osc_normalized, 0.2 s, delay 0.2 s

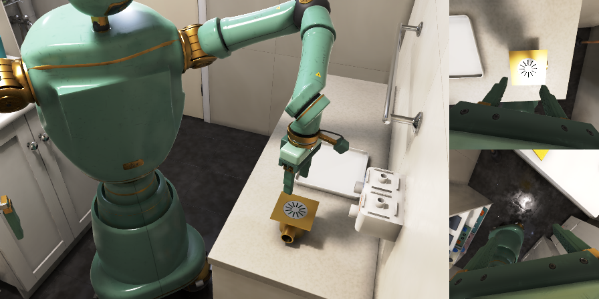R 445 -330 230, 0 0 -100, 0 -100 0, 110. L 501 318 158, 1 0 -100, 43 -90 1, 64. Camera 1015 -121 781, -70 34 -63, 44 90 -1

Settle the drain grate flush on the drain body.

[0.000, 0.000, 0.000, 0.000, 0.000, 0.000, -1.00, -0.007, 0.002, 0.008, 0.000, 0.000, 0.000, -0.45]
